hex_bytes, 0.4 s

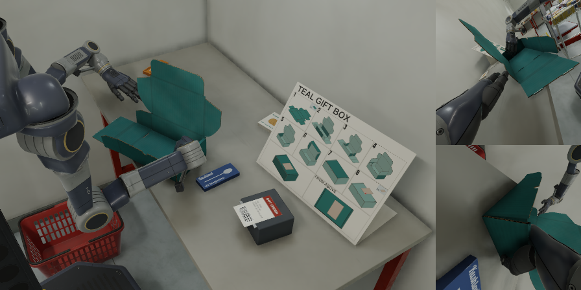R -74 947 1020, 47 69 55, -81 11 57, 11, tips 18 35 123, 25 62 124, 4 61 124, -12 60 121, -27 63 108. L -365 946 1329, 25 95 -18, -78 31 55, 30, tips 56 -104 74, 27 -143 97, 5 -153 102, -17 -145 97, -40 -121 88. Base. Camera 1774, 0 66 75, 100 0 0

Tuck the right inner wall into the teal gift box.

8008008008008008002A07E76538127D999A8087FF9988077F997A80D7F896A7EC800800800800800800AFF80080080080080080080080080080080080080381A823800800800
